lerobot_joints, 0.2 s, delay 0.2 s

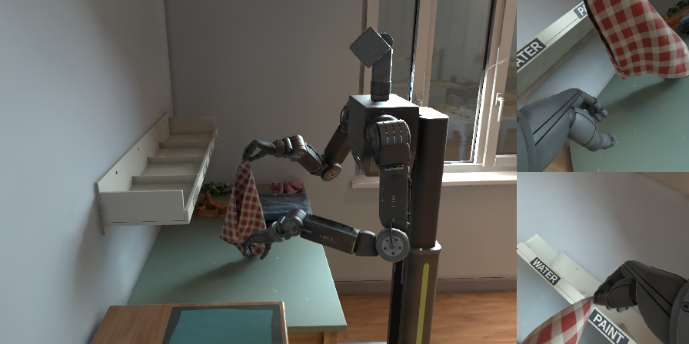R joints 16 29 -36 136 -17 -49 44, 500 -58 407, 77 28 -57, 54 19 82, 0, tips 12 36 105, 17 42 105, 4 38 105, -10 38 102, -23 40 92. L joints -5 21 -14 113 23 -49 -5, 471 145 140, 24 -11 -96, -87 41 -27, 30, tips 13 -18 105, 18 -60 105, 3 -61 105, -10 -61 102, -23 -63 92. Torso joints 844. Base. Camera 453 1501 867, 0 -95 -31, -100 0 -2
{"right_j1.pos": 15.5, "right_j2.pos": 28.7, "right_j3.pos": -35.9, "right_j4.pos": 135.7, "right_j5.pos": -16.7, "right_j6.pos": -48.5, "right_j7.pos": 43.8, "right_grip.pos": 0, "right_thumb_x.pos": 11.9, "right_thumb_y.pos": 35.6, "right_thumb_z.pos": 105.3, "right_index_x.pos": 16.6, "right_index_y.pos": 42.0, "right_index_z.pos": 105.3, "right_middle_x.pos": 4.3, "right_middle_y.pos": 37.7, "right_middle_z.pos": 104.9, "right_ring_x.pos": -10.4, "right_ring_y.pos": 38.4, "right_ring_z.pos": 102.3, "right_little_x.pos": -23.5, "right_little_y.pos": 39.6, "right_little_z.pos": 91.7, "left_j1.pos": -4.9, "left_j2.pos": 20.5, "left_j3.pos": -14.4, "left_j4.pos": 112.8, "left_j5.pos": 23.2, "left_j6.pos": -49.5, "left_j7.pos": -5.2, "left_grip.pos": 37, "left_thumb_x.pos": 12.8, "left_thumb_y.pos": -18.0, "left_thumb_z.pos": 104.6, "left_index_x.pos": 17.6, "left_index_y.pos": -60.3, "left_index_z.pos": 105.1, "left_middle_x.pos": 3.2, "left_middle_y.pos": -60.9, "left_middle_z.pos": 104.9, "left_ring_x.pos": -10.0, "left_ring_y.pos": -60.8, "left_ring_z.pos": 102.0, "left_little_x.pos": -23.3, "left_little_y.pos": -63.1, "left_little_z.pos": 91.5, "t1.pos": 843.8, "forward.pos": 0.0, "left.pos": 0.0, "turn_left.pos": 0.0}

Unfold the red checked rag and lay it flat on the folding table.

{"right_j1.pos": 15.5, "right_j2.pos": 28.7, "right_j3.pos": -35.9, "right_j4.pos": 135.7, "right_j5.pos": -16.7, "right_j6.pos": -48.5, "right_j7.pos": 43.8, "right_grip.pos": 0, "right_thumb_x.pos": 14.0, "right_thumb_y.pos": 52.5, "right_thumb_z.pos": 99.0, "right_index_x.pos": 16.3, "right_index_y.pos": 32.1, "right_index_z.pos": 101.2, "right_middle_x.pos": 4.2, "right_middle_y.pos": 34.8, "right_middle_z.pos": 103.4, "right_ring_x.pos": -10.4, "right_ring_y.pos": 39.1, "right_ring_z.pos": 102.3, "right_little_x.pos": -23.4, "right_little_y.pos": 39.6, "right_little_z.pos": 91.7, "left_j1.pos": -4.9, "left_j2.pos": 20.5, "left_j3.pos": -14.4, "left_j4.pos": 112.8, "left_j5.pos": 23.2, "left_j6.pos": -49.5, "left_j7.pos": -5.2, "left_grip.pos": 37, "left_thumb_x.pos": 12.8, "left_thumb_y.pos": -18.1, "left_thumb_z.pos": 104.6, "left_index_x.pos": 17.5, "left_index_y.pos": -61.2, "left_index_z.pos": 105.3, "left_middle_x.pos": 3.2, "left_middle_y.pos": -61.0, "left_middle_z.pos": 104.9, "left_ring_x.pos": -10.0, "left_ring_y.pos": -60.8, "left_ring_z.pos": 102.0, "left_little_x.pos": -24.0, "left_little_y.pos": -62.7, "left_little_z.pos": 91.8, "t1.pos": 843.8, "forward.pos": 0.0, "left.pos": 0.0, "turn_left.pos": 0.0}
